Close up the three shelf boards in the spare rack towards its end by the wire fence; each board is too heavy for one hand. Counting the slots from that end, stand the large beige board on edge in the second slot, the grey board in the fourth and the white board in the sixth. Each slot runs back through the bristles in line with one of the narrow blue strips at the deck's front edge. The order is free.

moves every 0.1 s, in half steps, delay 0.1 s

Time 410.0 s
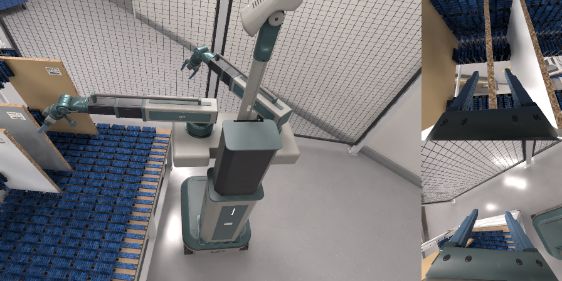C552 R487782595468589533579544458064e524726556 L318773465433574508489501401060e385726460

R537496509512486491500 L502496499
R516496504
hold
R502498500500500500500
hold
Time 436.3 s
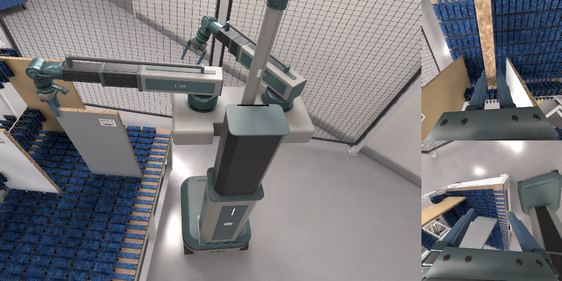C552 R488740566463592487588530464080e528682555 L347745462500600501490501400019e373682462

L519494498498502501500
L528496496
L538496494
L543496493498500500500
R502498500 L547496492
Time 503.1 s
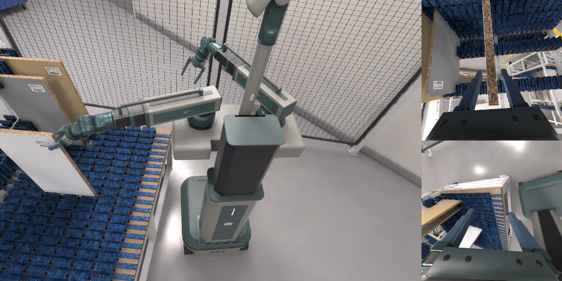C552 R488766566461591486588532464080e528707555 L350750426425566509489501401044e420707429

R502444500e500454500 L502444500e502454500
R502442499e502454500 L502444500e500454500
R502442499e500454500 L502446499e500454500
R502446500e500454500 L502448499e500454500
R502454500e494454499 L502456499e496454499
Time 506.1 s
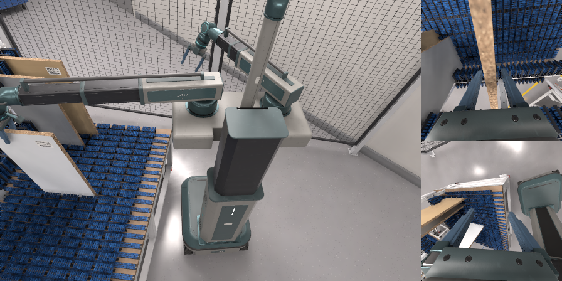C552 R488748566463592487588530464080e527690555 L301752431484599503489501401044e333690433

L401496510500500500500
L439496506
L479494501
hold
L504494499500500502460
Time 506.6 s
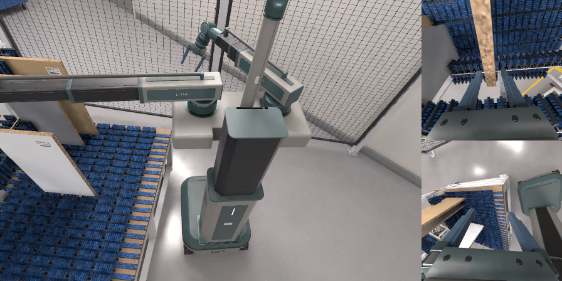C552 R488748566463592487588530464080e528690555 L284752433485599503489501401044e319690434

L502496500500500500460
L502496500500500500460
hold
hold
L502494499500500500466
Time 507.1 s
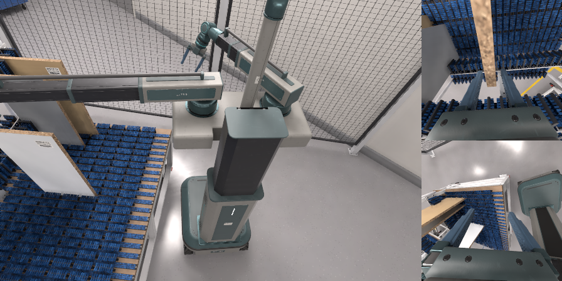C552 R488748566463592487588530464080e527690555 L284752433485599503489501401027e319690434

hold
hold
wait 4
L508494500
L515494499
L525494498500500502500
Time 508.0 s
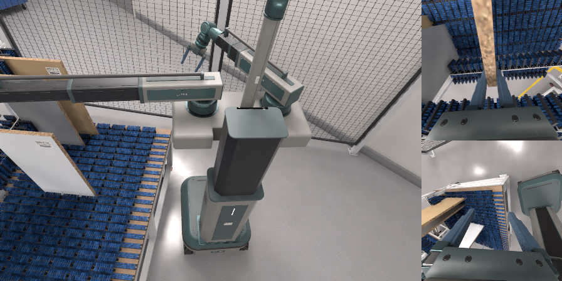C552 R488748566463592487588530464080e527690555 L284752433484599503489501401018e319690434

L538494494
L549494493501498502500
L555492494501500504500
L561494494501500504500
L567494493501500504500
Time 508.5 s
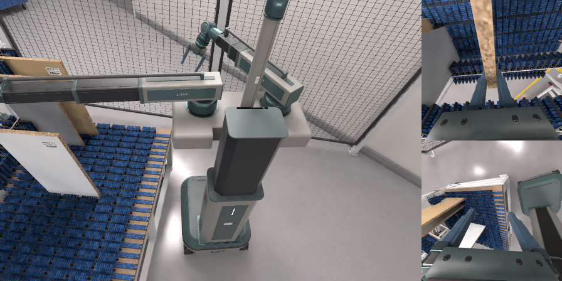C552 R488748566463592487588530464080e528690555 L294752432481598503489501401019e331690433

L574494492501500504500
L578494491501500504500
L578494491501500504500
L578494491501500504500
L578494491501500504500
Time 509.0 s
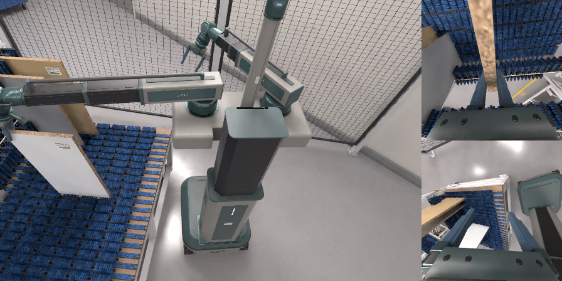C552 R488748566463592487588530464080e527690555 L311751430477597503489501401019e350690432

L578492491501498506500
L578492491501498506500
L578492491501500506500
L572492492501500504500
L561494494501500504500
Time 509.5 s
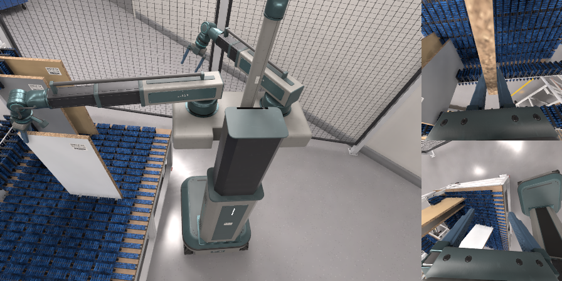C552 R488748566463592487588530464080e527690555 L328750428473596504489501401018e370690431

L548494495
L538496496
L525496498
hold
hold
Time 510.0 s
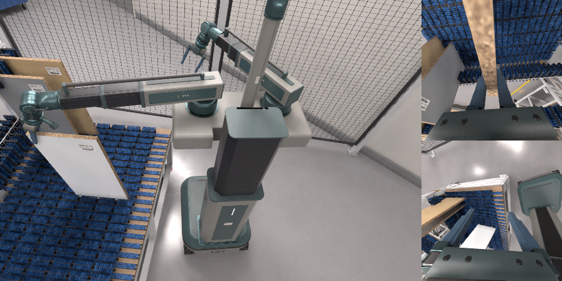C552 R488748566463592487588530464080e527690555 L334750427471596504489501401019e377690431

L502496499500500500500
hold
hold
hold
L502496500500500500515
L502496500500500500509
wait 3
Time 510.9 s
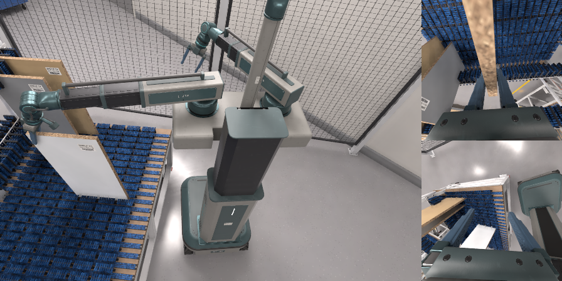C552 R488748566463592487588530464080e527690555 L334750427471596504489501401034e376690431

hold
hold
hold
R502494499 L504494499
R502484499e500486500 L504482499e500486500
R502472500e500474500 L502470500e500474500
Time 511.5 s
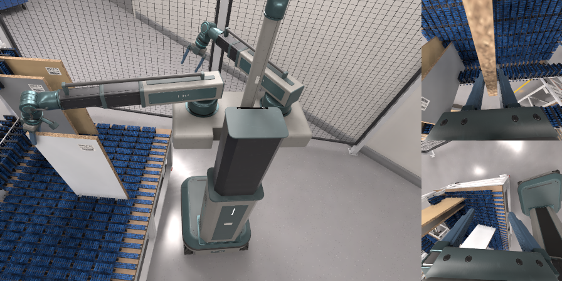C552 R488747566463592487588530464080e527689555 L334749427471596504489501401028e377689431

R504466501e500468500 L502462500e498468500
R504472501e500474500 L502470500e500474500
hold
hold
hold
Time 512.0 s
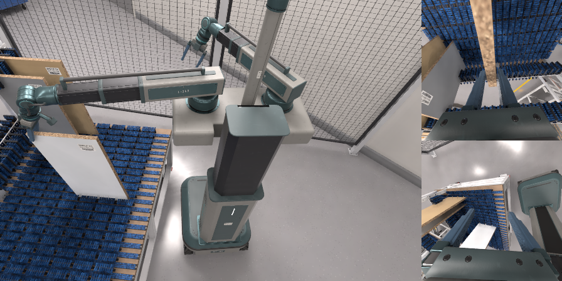C552 R488742566463592487588530464080e527684555 L334744427471596504489501401028e376684431

hold
hold
L498500500500500492500
L494506501497500485500
L492506500498500481500
L494506501499500479500
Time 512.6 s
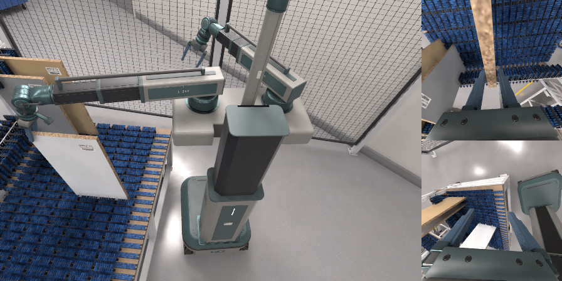C552 R488742566463592487588530464080e527684555 L333746427480598503489501401028e370684431

L494504501499500479500
L493502503497500479500
L494500501496500481500
L494498501498500481500
L496496499
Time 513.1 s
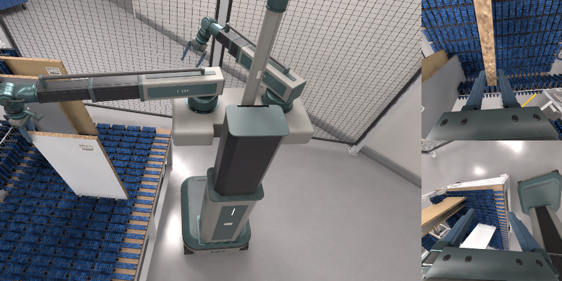C552 R488742566463592487588530464080e527684555 L331747428498600501489501401028e357684432

hold
hold
L504496501500500500472
L502496500
hold
hold
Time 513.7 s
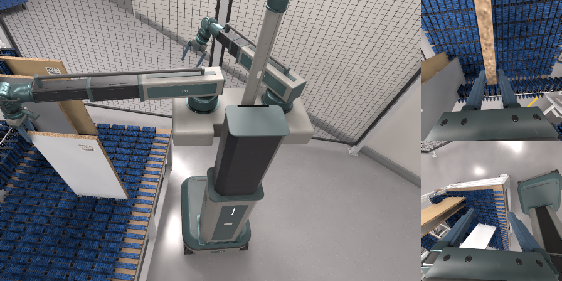C552 R488742566463592487588530464080e528684555 L330747428500600501489501401028e355684432

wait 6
L502496499
hold
hold
L509496498
L517496498
L530496497
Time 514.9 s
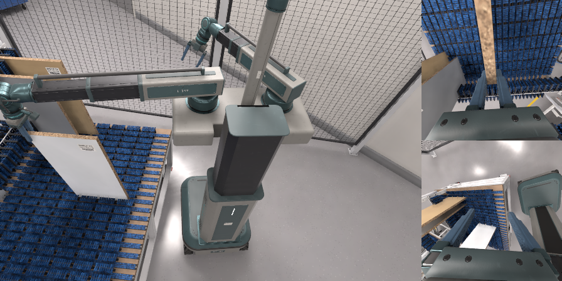C552 R488742566463592487588530464080e527684555 L330747428500600501489501401019e356684432

R502498499 L540496495
L553494494
L559494493
L567494493
L574496492
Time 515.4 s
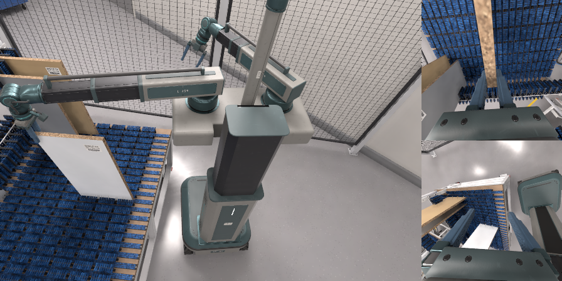C552 R488742566463592487588530464080e528684555 L341747427499600501489501401018e366684431

L580496492
L582496490
L584496491
L587496489
L588496492
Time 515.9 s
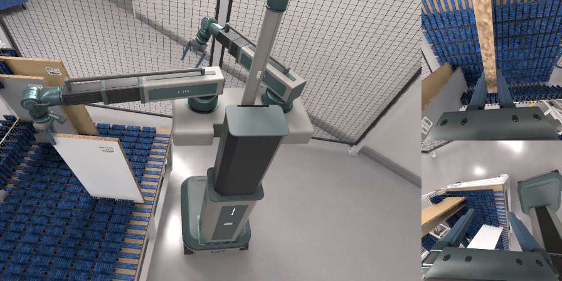C552 R488742566463592487588530464080e527684555 L359747425499600501489501401018e384684430

L584496491
L578496491
L567496493
L552496496
L542496497
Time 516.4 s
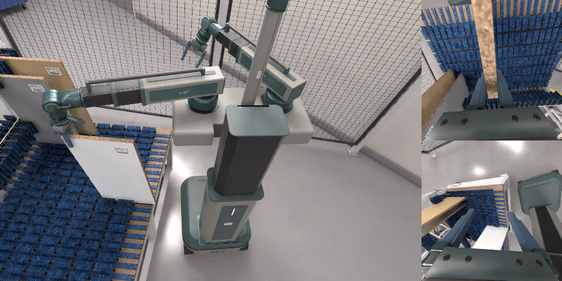C552 R488742566463592487588530464080e527684555 L375747423499600501489501401019e400684429

L527496498
L517496498
hold
hold
L517496498
L521496499
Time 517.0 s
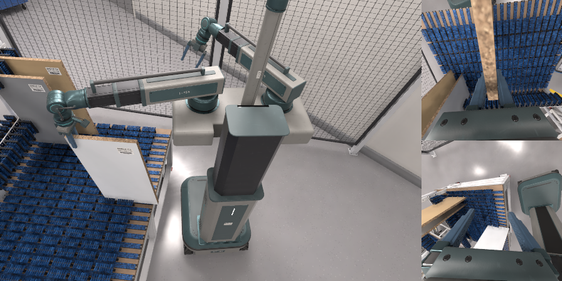C552 R488742566463592487588530464080e527684555 L377747423499600501489501401018e402684429

L523496497
L523496497500500498515
L519496498500500498509
hold
hold
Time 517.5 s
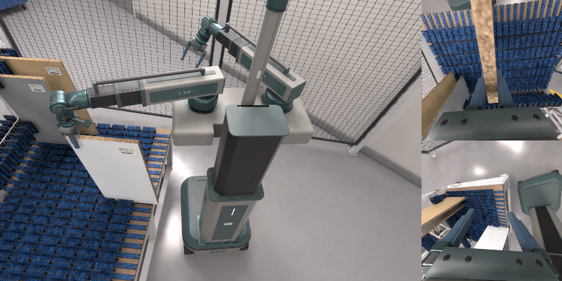C552 R488742566463592487588530464080e527684555 L380747422499600501489501401019e404684429

hold
hold
hold
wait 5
R502496500 L502496500
R502494500 L502492500
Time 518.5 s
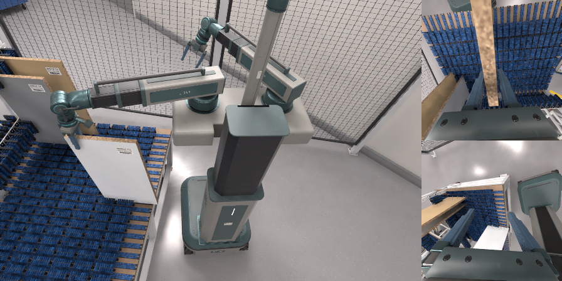C552 R488742566463592487588530464080e527684555 L381747422500600501489501401028e405684429

R502492499 L502490500
hold
hold
hold
L467498501498498500500
L437498504498498500472
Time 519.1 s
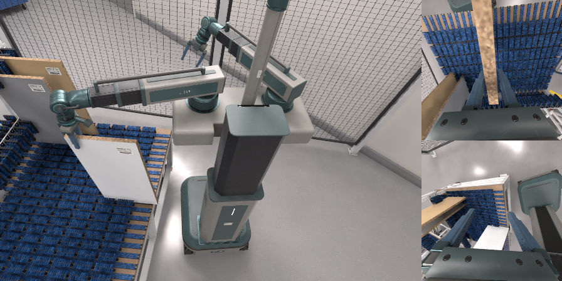C552 R488741565463592487588530464080e527683555 L380746422500600501489501401028e402683429

R502498500 L448498504
hold
L502496499500500502500
hold
hold
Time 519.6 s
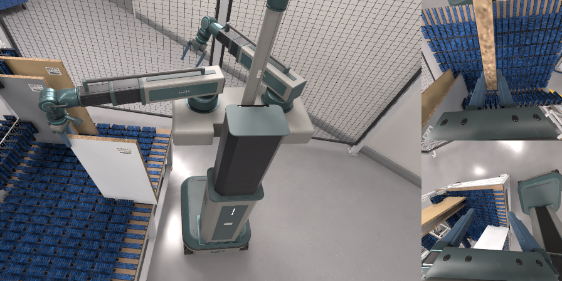C552 R488741566463592487588530464080e528683555 L371746423500600501490501401019e396683430

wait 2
L511496498
L517496498
L523496497
L525496498
hold
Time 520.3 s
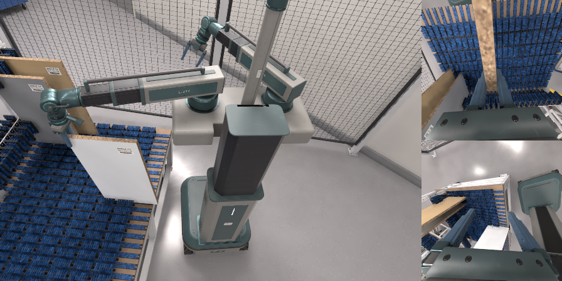C552 R488741566463592487588530464080e528683555 L373746423499600501490501401019e398683429

L515496497
hold
hold
hold
R502490500e498492501 L511488498e503492503
R502482500e498484501 L511480498e503484503
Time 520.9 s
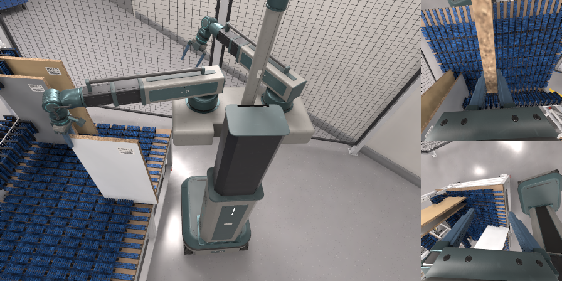C552 R488741566463592487588530464080e528683555 L374746423500600501490501401019e399683429

R504478499e498482500 L509476498e500482502
hold
hold
hold
hold
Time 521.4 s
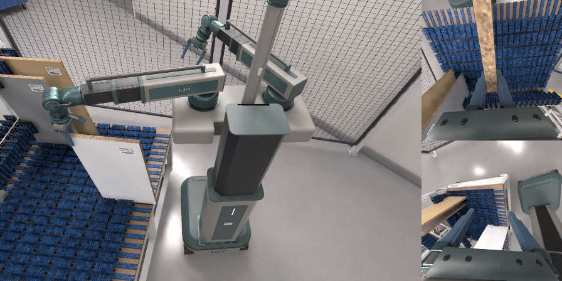C552 R488738565463592487588530464080e528681555 L375744423500600501490501401019e399681429

hold
L513496499
L521496499
L521496499
hold
hold
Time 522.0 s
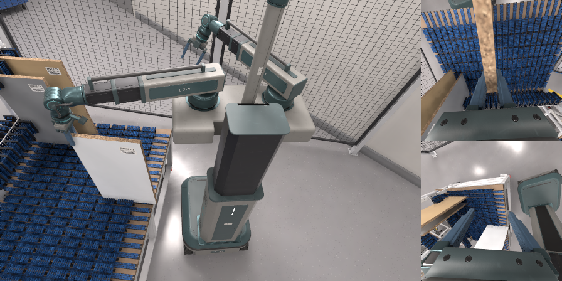C552 R488738566463592487588530464080e528680555 L376743423499600501490501401019e401680429

R502498500
hold
R502492500 L511490498
R502486499 L511486498
R504486499 L509484498
hold
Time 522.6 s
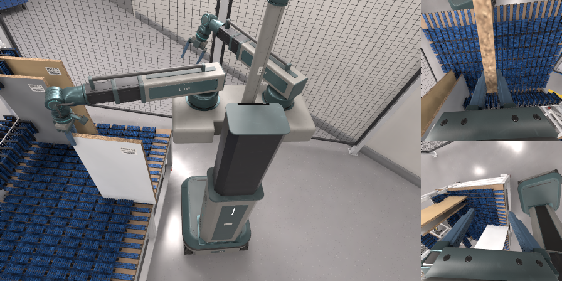C552 R488737565463592487588530464080e528679555 L378742422500600501490501401018e402679429

hold
hold
L511496498
L521494499
L521496499
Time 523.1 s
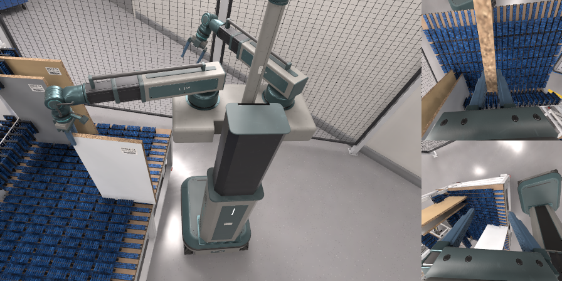C552 R488736566463592487588530464080e528679555 L378742422499600501490501401018e403679429

hold
hold
hold
R502496499 L511494498
R502490499 L511488498
R502486499 L511486498
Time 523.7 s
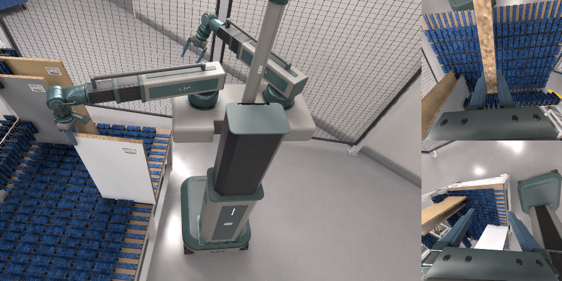C552 R488736566463592487588530464080e527678555 L380741422499600501490501401018e404678429

L506488499
hold
L502486500
hold
R504496501
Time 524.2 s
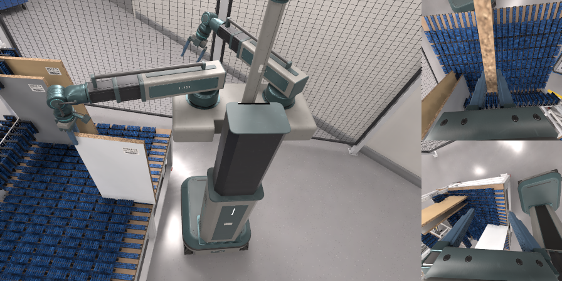C552 R488735565463592487588530464080e528677555 L380740422500600501490501401019e404677429

L504486499
L513486499
L521486499
L521488497
L517488498
hold
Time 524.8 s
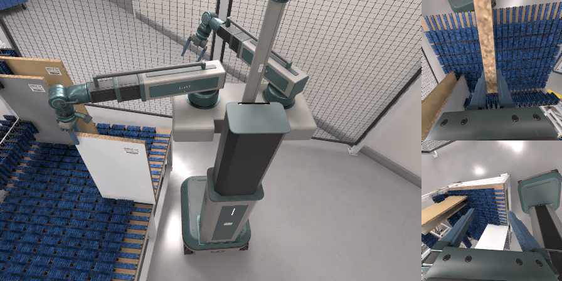C552 R488735566463592486588530464080e528677555 L381740422499600501490501401019e406677429

hold
hold
R502492500 L515482497
R502488499 L515478497
R504488499 L509478498
hold
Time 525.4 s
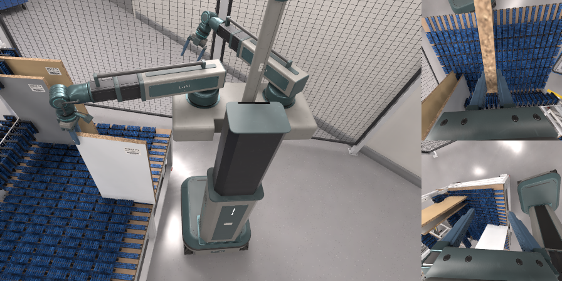C552 R488734565463592487588530464080e528676555 L383739422499600501490501401019e407676429

L502486500
hold
hold
L511486498
L519486498
hold
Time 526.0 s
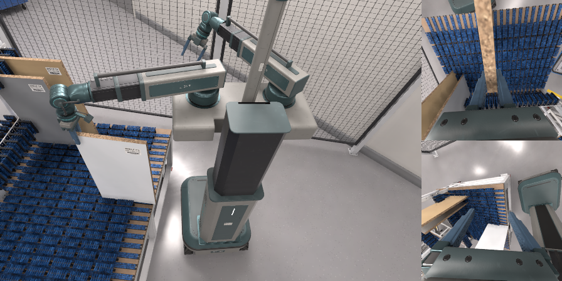C552 R488733566463592486588530464080e528676555 L383739422499600501490501401019e408676429

hold
hold
hold
L511486498
R502492500e498494500 L511482498e503494503
R502486500 L511478498
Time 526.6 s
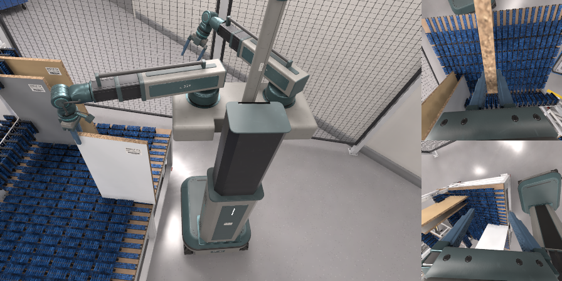C552 R488734566463592487588530464080e527675555 L384739422499600501490501401019e408675429

R502488499 L506486499
L502484500
hold
L502488499
hold
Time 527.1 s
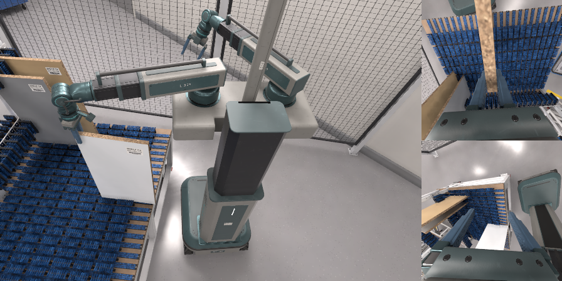C552 R488732565463592487588530464080e527674555 L385737422500600501490501401019e409674429

hold
R504498501 L513488499
L521488497
L521488497
hold
hold
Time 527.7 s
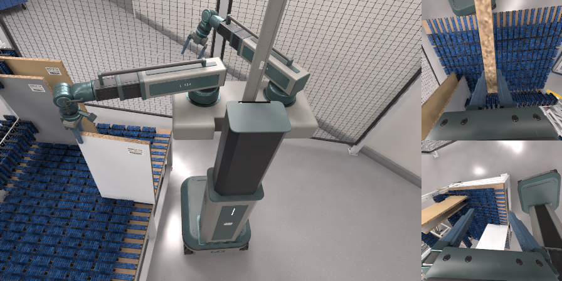C552 R488732566463592487588530464080e527674555 L386737421499600501490501401019e410674429

R502498499
R502494499 L513484499
R502488500e500490500 L513478499e505490505
R502486500e500488502 L513476499e505488503
Re500494500 Le499494504
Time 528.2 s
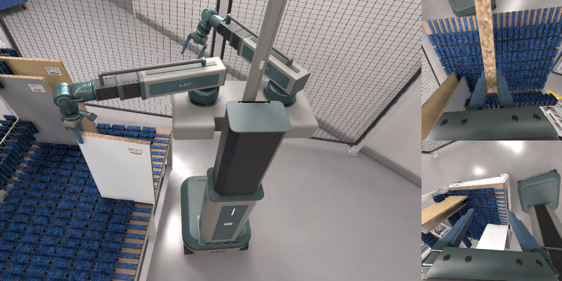C552 R488730566463592487588530464080e527672555 L387735421499600501490501400019e412672429

hold
hold
hold
hold
L513490499
L521490499
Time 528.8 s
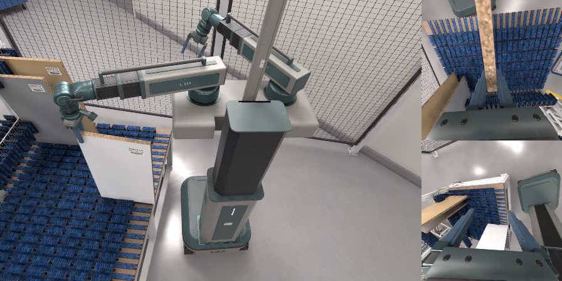C552 R488730566463592487588530464080e527672555 L387735421500600501490501400019e412672429

L521492499
L515492497
L511492498
hold
hold
